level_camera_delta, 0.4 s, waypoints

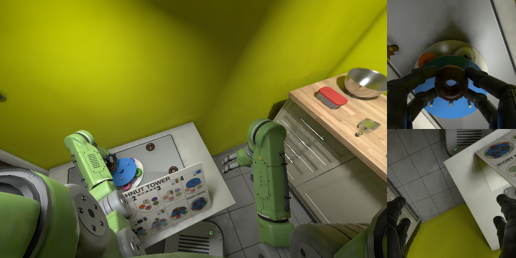R 199 598 228, 0 100 0, -100 0 8, 126, tips 18 -74 147, 18 74 147, -18 74 147, -18 -74 147. L -438 758 300, 0 100 0, 13 0 99, 36, tips 18 26 146, 18 -26 146, -18 -27 146, -18 26 146. Base. Camera 879, 0 81 58, 100 0 0

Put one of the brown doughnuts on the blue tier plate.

R500500500t500500500i500500500m500500500r500500500 L500505500500500500485t500499500i500502500m500503500r500497499 B500500500
